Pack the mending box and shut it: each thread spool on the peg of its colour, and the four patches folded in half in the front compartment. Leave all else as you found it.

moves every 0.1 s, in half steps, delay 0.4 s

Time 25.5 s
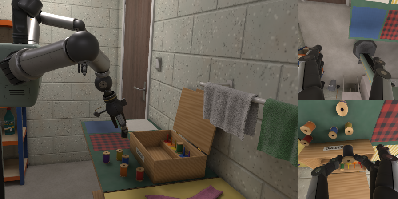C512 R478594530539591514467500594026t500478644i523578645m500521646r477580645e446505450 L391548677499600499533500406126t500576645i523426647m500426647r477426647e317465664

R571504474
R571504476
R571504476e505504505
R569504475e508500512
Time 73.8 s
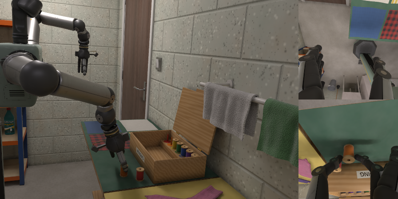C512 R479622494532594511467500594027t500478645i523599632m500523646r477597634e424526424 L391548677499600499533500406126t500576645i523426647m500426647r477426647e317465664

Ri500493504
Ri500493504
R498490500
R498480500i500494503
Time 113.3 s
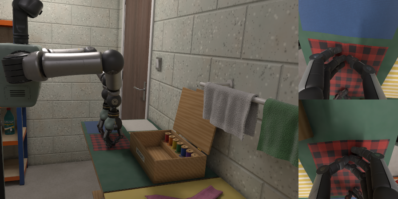C512 R457629570500600500406500467000t500494640i523516644m500508645r477494643e461517507 L443629610500600500594500533000t500503645i523475647m500489647r477486646e404517659

Rt500504500i500496500m500495500r500497500 Lm500508499
Rt500504500i500496500m500495500 L498504500t500498499m500508499r500505500
Rt500504500i500496500m500494500r500497500 Lm500509498r500505500
Rt500505500i500496500 Lr500505500
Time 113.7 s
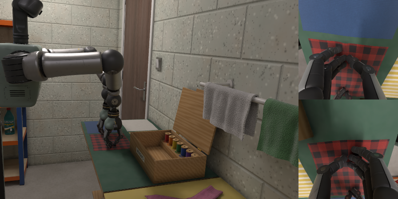C512 R457629570500600500406500467000t500490645i523515646m500507647r477503646e461517507 L443629610500600500594500533000t500503646i523475647m500491648r477491646e404517659

Rt500506500i500496501 Lt500496498i500501500m500506498r500503500
Rt500507499i500496500 Lt500490495i500504499m500509496r500502498
Ri500495500 Lt500484492i500507498m500512495r500504497
R500502500t500500499m500500498r500505500 L500504500t500484491i500507498
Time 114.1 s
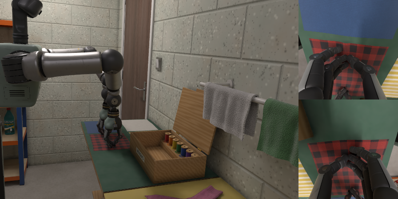C512 R457628570500600500406500467000t500491646i523511646m500505648r477500646e461517507 L443629610500600500594500533000t500505647i523475647m500492649r477497647e404517659

R498498500t500497498i500501500m500504498r500509500 L500500500t500504499i500493501m500496500r500486503
R498494500t500493498i500506500m500509498r500512500 L498494500t500532504i500472503m500475502r500457506
R498490500t500490499i500510500m500510498r500512500 L498492500t500556501i500468503m500451498r500443502
R498490498t500488500i500511500m500510499r500512500 L498490498i500471500m500451497r500455499
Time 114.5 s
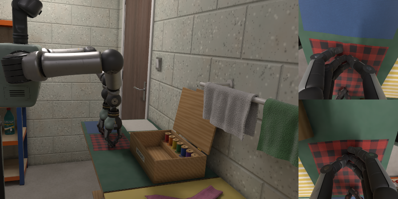C512 R457628570500600500406500467000t500493647i523506647m500506649r477501646e461517507 L443629610500600500594500533000t500503645i523481645m500491649r477501644e404517659

Rt500488500i500512500m500510500r500512500 Lt500532497i500480498m500470496
Rt500488500i500512500m500510501r500512501 Lt500519496m500488497r500489497
R498498500t500488500i500512500m500511501r500512501
Rt500487500i500512500m500512500r500512500
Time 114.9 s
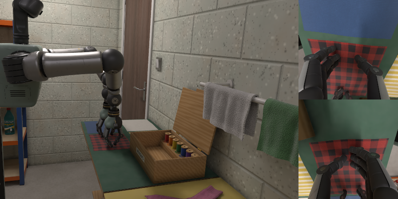C512 R457627570500600500406500467014t500484645i523514647m500516646r477514646e461516507 L443628610500600500594500533074t500543649i523451649m500452649r477451649e404516660

Rt500487500i500512500m500512500r500512500 Lr500499500
Rt500487500i500512500m500512500r500512500
Rt500488500i500512500m500512500r500512500
Rt500487500i500512500m500512500r500512500
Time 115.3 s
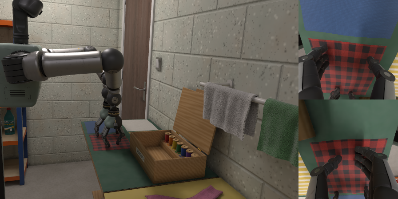C512 R457627570500600500406500467040t500471645i523528647m500528647r477528647e461516507 L443628610500600500594500533103t500560645i523440647m500440646r477440646e404516660

Rt500487500i500512500m500512500r500512500
Rt500487500i500512500m500512500r500512500
Rt500487500i500512500m500512500r500512500
Rt500488500i500511500m500511500r500511500 L498498500
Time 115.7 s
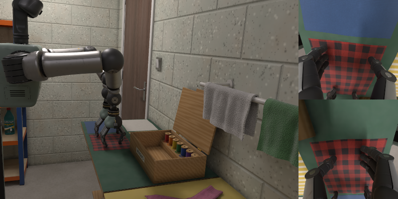C512 R457627570500600500406500467068t500457645i523542647m500543647r477542647e461516507 L443628610500600500594500533105t500562645i523440647m500440646r477440647e404516660

hold
Rr500504499
hold
hold
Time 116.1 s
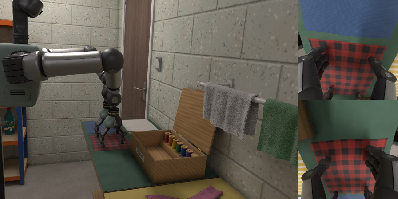C512 R457627570500600500406500467097t500442646i523557647m500557647r477557647e461516507 L443628610500600500594500533105t500562645i523439647m500440646r477440647e404516660

hold
hold
hold
hold
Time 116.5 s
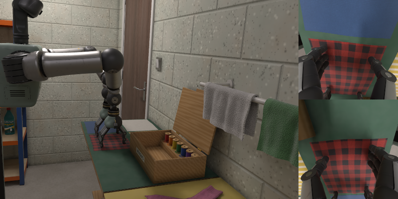C512 R457627570500600500406500467105t500438646i523560647m500560647r477561646e461516507 L443628610500600500594500533105t500562645i523439647m500440646r477440647e404516660

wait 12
R498502498 L498502500
hold
R498504500 L498504500
R500504500 L498504498
R498504500 L498504500
R498502498 L498502500
R498502498 L498502500
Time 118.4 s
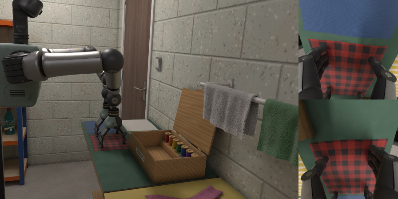C512 R457627570500600500406500467105t500438646i523560647m500560647r477561646e461517507 L443628610500600500594500533105t500562645i523439647m500440646r477440647e404517660

R498504500 L498504498
R498504500 L498504498
R498504500 L498504500
hold
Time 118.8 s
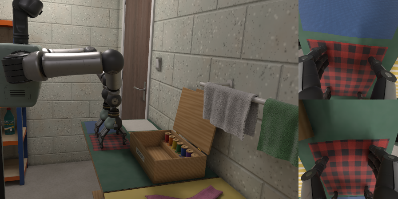C512 R457628570500600500406500467105t500438646i523560647m500560647r477561646e461517507 L443629610500600500594500533105t500562645i523439647m500440646r477440647e404517659

Rt500500499 Li500501500
Rm500500499
hold
Rt500502500i500499500m500499500r500497500 Lt500497500i500503500m500503500r500502500
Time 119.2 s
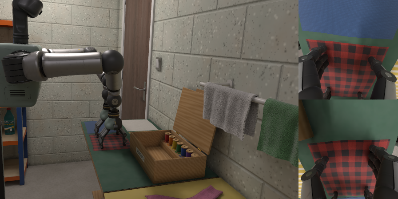C512 R457629570500600500406500466105t500438646i523561647m500561647r477561646e461518507 L443630610500600500594500533105t500562645i523439646m500440646r477439647e404518659

Rt500506500i500495500m500495500r500494500 Lt500494500i500506500m500507500r500506500
Rt500509500i500492500m500492500r500491500 Lt500490500i500510500m500510500r500509500
Rt500511500i500489500m500489500r500489500 L498504500t500489500i500512500m500512500r500512500
Rt500510500i500487500m500488500r500487500 Li500514501m500513501r500513501
Ri500487501m500488501r500493501 L500504500t500492501i500507501m500507501r500512501
Rt500507501i500494501m500494501r500494501 Lt500493501i500507501m500507501r500506501
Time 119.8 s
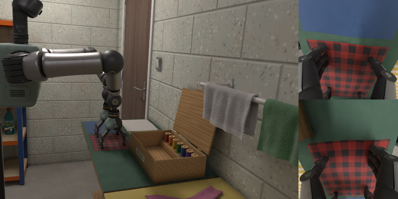C512 R457629570499600499406499466101t500440645i523560646m500559646r477558646e461518508 L443630610499600500594501533100t500560645i523441646m500442646r477441646e404518659

R502504500t500507500i500494500m500494500r500494500 L502504500t500493500i500506500r500505500
Rt500507500r500495500 Lt500493500r500505500
Rt500502500m500495500r500495500 Lt500498500
Rt500502500i500494500 L502502500t500498500i500505500r500506500
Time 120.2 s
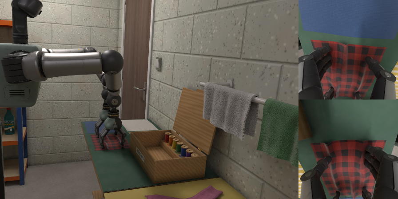C512 R457629570499600500406499466083t500448645i523550646m500549646r477549646e461518508 L443630610499600500594501533085t500552645i523449646m500450646r477449647e404518659

Rt500503500m500496500 Lt500498500
R502502498 Lt500497500
Rt500501500i500498500m500498500r500498500 Lt500497500m500501500
Rt500507500i500495500m500495500r500495500 L500504500t500497500
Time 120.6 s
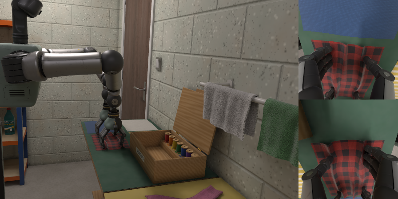C512 R457629570499600500406499466078t500451645i523548646m500547646r477547646e461518508 L443630610499600500594501533081t500549645i523453646m500450646r477452646e404518659

Rt500513499i500491500m500493500r500491500 Li500503500m500503500
Rt500517499i500489500m500490500r500489500 L500502500t500491499i500507500m500507500r500506500
R500504500t500515499i500489500m500490500r500489500 Lt500485499i500510500m500510500r500510500
Rt500508499i500491500m500492500r500490500 Lt500483498i500511500m500511500r500512500
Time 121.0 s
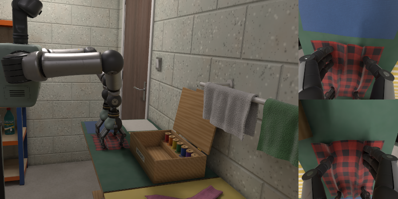C512 R457629570499600500406499466074t500453645i523546646m500545646r477547646e461518507 L443630610499600500594501533080t500547645i523455646m500450646r477454646e404518659

Ri500491500m500493500r500491500 L500504500t500488499i500510500m500510500r500511500
R504502501t500501500m500494500r500492500 Lt500494500i500509500m500509500r500509500
Rt500499501 Lt500498500i500508500m500508500r500509500
L504504503t500501501
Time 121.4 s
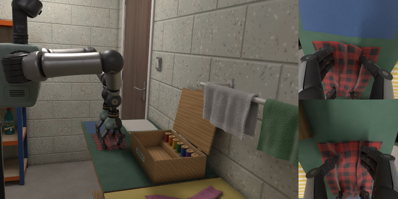C512 R457629570499600500406499466051t500468644i523538646m500537646r477539646e461518507 L443630610499600500594501533062t500536644i523461646m500456646r477459646e404518659

R502504500t500498501m500497500 Lm500505500
Lt500502501
L504502503
Rt500498500
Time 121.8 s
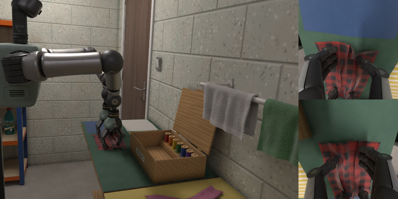C512 R457629570499600500406499466047t500468644i523534646m500533646r477535647e461518507 L443630610499600500594501533051t500531644i523467646m500462646r477464647e404518659

Li500503500
R502502500m500498500 L500504500
Lt500502500
hold
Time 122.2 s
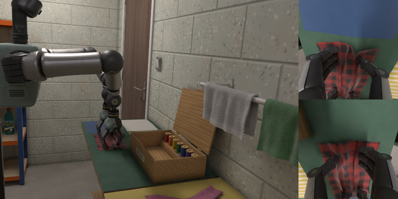C512 R457629570499600500406499466047t500468644i523533646m500533646r477535647e461518507 L443630610499600500594501533050t500532645i523469646m500464647r477466647e404518659

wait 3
Rt500498500i500500501m500499500r500498500 Lt500502500i500501500m500501500r500502500
Rt500490501i500509501m500508501r500507501 Lt500510501i500491501m500493501r500493501
Rt500479502i500521501m500521501r500520501 Lt500520501i500477501m500481501r500479501
Rt500475501i500528500m500527500r500524500 Lt500529500i500473500m500475500r500472500
R496504497t500480500i500526499m500526499r500525499 Li500472499m500476499r500474499
Rt500485498i500523497m500522497r500521497 L490506498i500473497m500479497r500476497
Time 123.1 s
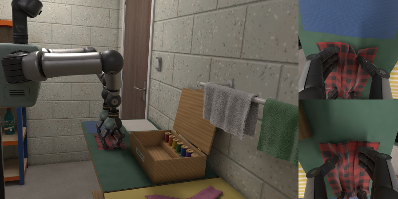C512 R457629570499600500406499466052t500464645i523534647m500534647r477536647e461518507 L443630610499600500594501533054t500535645i523469646m500464647r477466647e404518659

Rt500491499i500521497m500511498r500510499 Li500478496m500486497r500481496
Rt500494499i500516497m500501500r500501500 Li500481497m500498500r500493499
Ri500501500m500496501r500497501 Li500494499m500503501r500503501
Rt500497499i500493501r500496500 Li500506502m500505501r500506502
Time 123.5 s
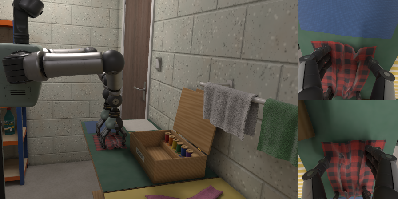C512 R458629570499600500406499466104t500441646i523557647m500562647r477562647e461518508 L444630610499600500594501533105t500561645i523444647m500438647r477440647e404517659

Li500510502m500505501r500506501
Rt500501500i500498501r500499500 Lt500498501i500504502m500503501r500503501
R498502500t500506501i500499501m500497501r500498501 L500502500t500493502i500503502m500504502r500504502
Rt500510502i500497502m500495502r500496502 Lt500488502i500505502m500506502r500506502
